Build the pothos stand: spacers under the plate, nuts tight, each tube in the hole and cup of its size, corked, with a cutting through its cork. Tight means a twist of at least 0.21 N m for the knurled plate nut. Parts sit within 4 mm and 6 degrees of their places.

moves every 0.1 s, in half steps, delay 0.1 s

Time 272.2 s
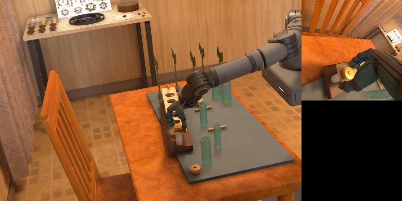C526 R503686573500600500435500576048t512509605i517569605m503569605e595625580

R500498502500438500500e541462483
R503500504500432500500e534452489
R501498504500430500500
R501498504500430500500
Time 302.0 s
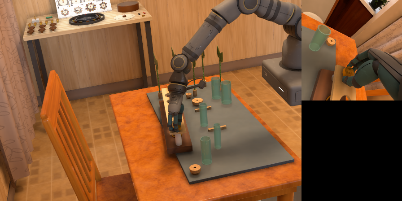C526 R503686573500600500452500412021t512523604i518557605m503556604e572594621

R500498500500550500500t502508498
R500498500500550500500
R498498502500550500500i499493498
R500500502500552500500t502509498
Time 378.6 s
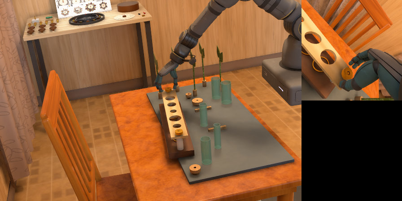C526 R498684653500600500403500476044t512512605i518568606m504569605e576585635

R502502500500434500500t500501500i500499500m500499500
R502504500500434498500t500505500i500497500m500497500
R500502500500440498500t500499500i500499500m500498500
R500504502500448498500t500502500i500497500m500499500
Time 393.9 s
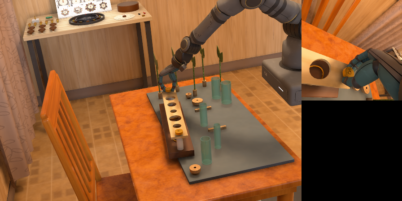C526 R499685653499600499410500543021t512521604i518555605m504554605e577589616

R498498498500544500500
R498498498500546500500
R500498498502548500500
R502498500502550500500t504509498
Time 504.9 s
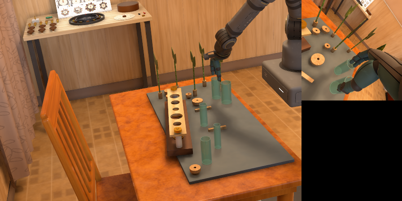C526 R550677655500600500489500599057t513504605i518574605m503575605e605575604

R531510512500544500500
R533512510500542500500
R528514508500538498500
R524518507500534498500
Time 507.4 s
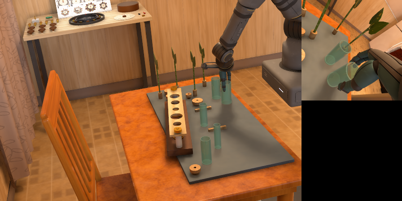C526 R558690657500600500531500595054t512506605i518573605m503572605e591578613

Rt500503500i500495500m500495500
hold
Ri500495500m500495500
Rt500503500i500495500m500495500
Rt500503500i500495500m500495500
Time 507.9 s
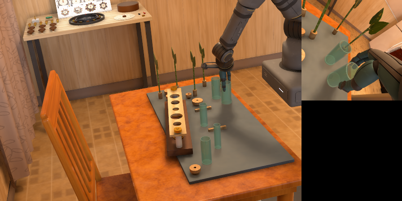C526 R558690657500600500531500595046t513509605i518567605m503567605e591578613

Rt500504500i500495500m500495500
Rt500504500i500495500m500495500
Rt500501500i500499500m500499500
Rt500506499i500497499m500499499
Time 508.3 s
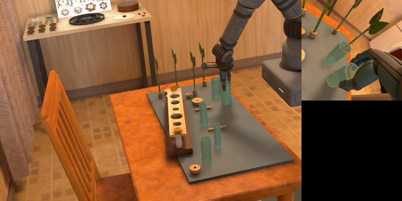C526 R558690657500600500531500595039t513511605i518563606m503562606e591578613

Rt501512498i500494499m500497499
Rt501514498i500492499m501496499
Rm501495499
Rt501514498i499489498m500493498
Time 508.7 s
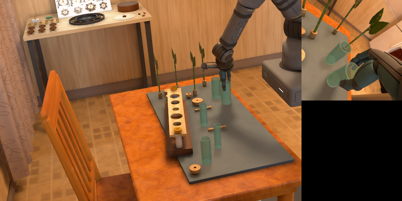C526 R558690657500600500531500595038t513513604i518563605m503563605e591578613

hold
hold
R500496500
R500492500
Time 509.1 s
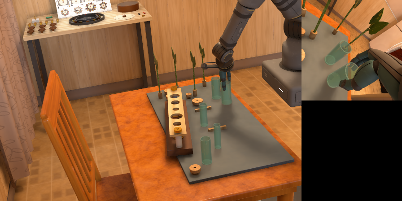C526 R558690657500600500531500595037t513512605i518562605m503562605e591578613

R498484500e510486518
R498480502e513482524
R498476502e514480528
R500476502e517482523
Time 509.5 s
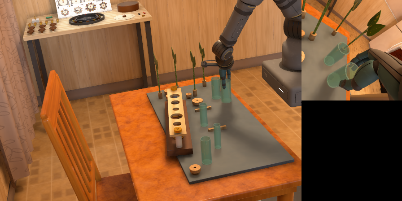C526 R558688657500600500531500595037t513512605i518562605m503562605e592576615

R500480502e514484520
R500484502e511488516
hold
hold
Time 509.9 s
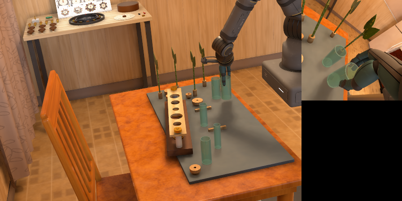C526 R558684657500600500531500595037t513512605i518562605m503562605e595573619

hold
R500494502
R500486502
R500474500t500515498m501495499
R500464500
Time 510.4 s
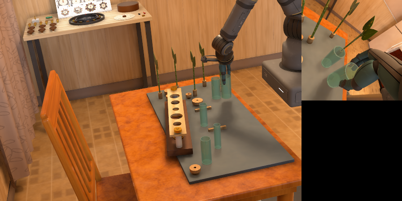C526 R558683657500600500531500595037t513512605i518562605m503562605e596572620

R498452500
R498444500
R495438495500498500500
R491440487500494500500
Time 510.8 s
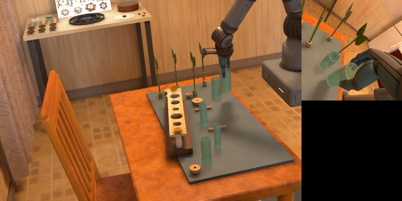C526 R558674657500600500531500595037t512512605i518562605m503562605e602568624

R481446477500486500500
R471458469500480500500
R456472454500472498500
R446484444500466498500
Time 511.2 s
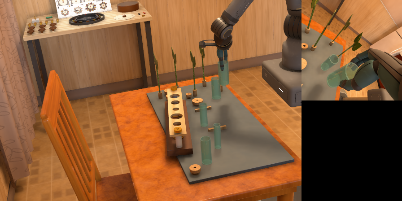C526 R555666653499600500523500597037t512512605i518562605m503562605e609565628

R440490435500460500500
R439492433500458500500
R437492431500456500500
R435492430500458500500
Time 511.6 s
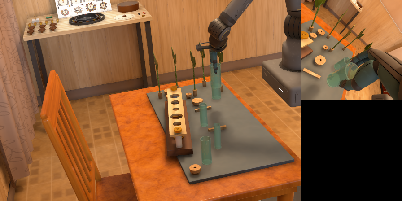C526 R545664642500600500500500600037t512512605i518562605m503562605e607566625

R432494428498458502500
R433494430498458502500
R433496432498458500500
R431498432498458500500e480518471
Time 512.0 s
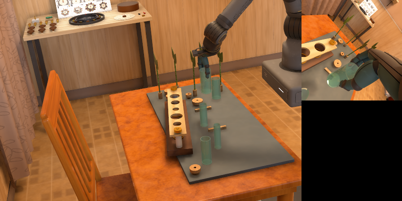C526 R533663629500600500475500597037t512512605i518562605m503562605e604568620

R433496432498460500500e480518471
R433496432496460503500
R434496436496460503500
R435500440496458503500
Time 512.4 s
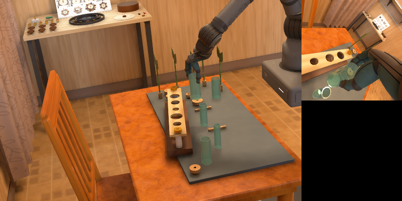C526 R522662617500600499452501588037t512512605i518562605m503562605e600571616

R433502440498460500500
R434502436498460500500
R439506439498464500500
R446508448498468502500
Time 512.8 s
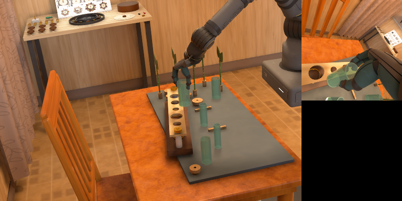C526 R510663606500600498432502574037t512512605i518562605m503562605e595575613

R459512459498476502500
R469514470498482500500
R482516483498490500500
R493516493
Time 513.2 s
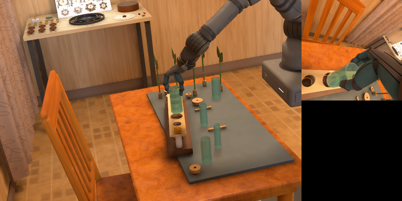C526 R503665599500600498423502563037t512512605i518562605m503562605e590580611

R498514500
R500510502
hold
hold
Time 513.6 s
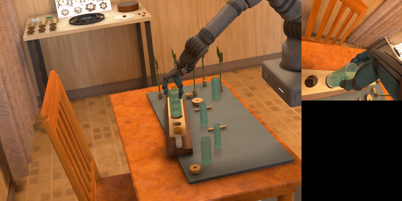C526 R503667598500600497422502562037t512512605i518562605m503562605e588581610

R500500502
Rt502515498i500490498
hold
hold
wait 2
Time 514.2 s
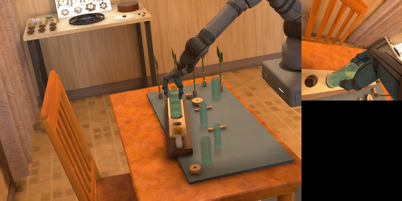C526 R503667598500600497422502562037t513512605i518562605m503562605e588581610

R501498504
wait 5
R498500502
R498502502
R496504501502500500500
R498506500
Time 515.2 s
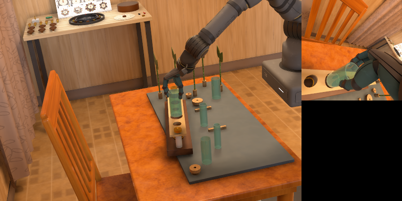C526 R503668599500600497422502562037t513512605i518562605m503562605e588581610

R498506500
hold
R500504502
Re502502491
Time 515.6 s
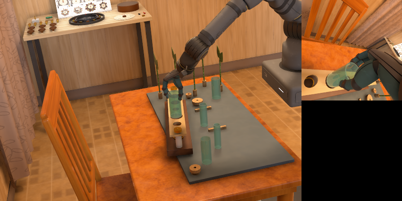C526 R502669598500600498422501562037t513512605i518562605m503562605e588582610

hold
hold
hold
hold
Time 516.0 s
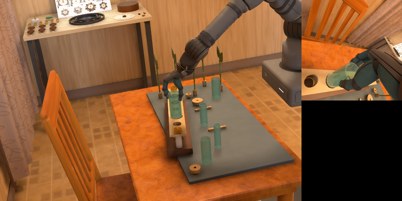C526 R503669599500600498422501562037t513512605i518562605m503562605e588582609

R498498502
R499498504
hold
R501500504
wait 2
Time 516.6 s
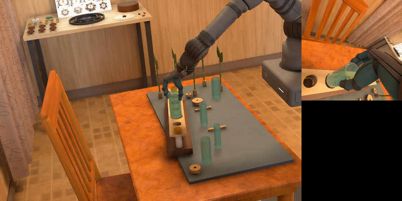C526 R503669599500600498422501562037t513512605i518562605m503562605e588582609

hold
hold
R499500504
hold
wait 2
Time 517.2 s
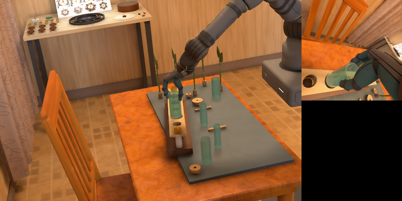C526 R503669599500600498422501562037t513512605i518562605m503562605e588582609

R500500502
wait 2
R498500502
R499502504
hold
R499502506
hold
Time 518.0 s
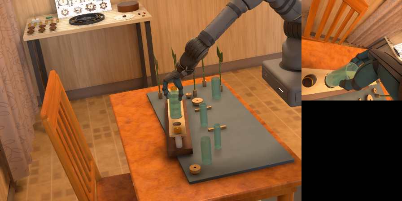C526 R503670600500600498422501562037t513512605i518562605m503562605e588582609

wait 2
R498500502
hold
R498504502
R498506502
R498508502
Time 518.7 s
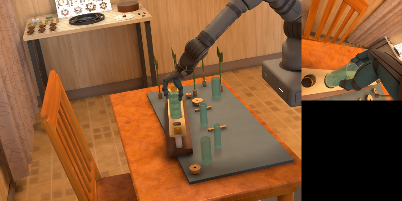C526 R503670600500600498422502562037t513512605i518562605m503562605e588582609

R501508504
R501510504
R500506502
R498504502
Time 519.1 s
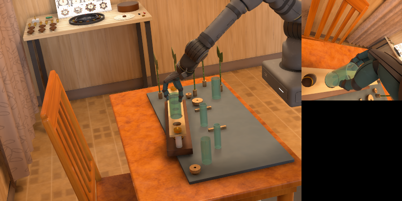C526 R503671600500600498422502562037t513512605i518562605m504562605e588583609

hold
R498502502
hold
hold
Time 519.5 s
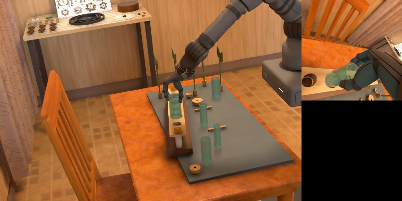C526 R503672600500600498422502562037t513512605i518562605m504562605e587583609

R498500502
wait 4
R500502500
R500504498
R499506496
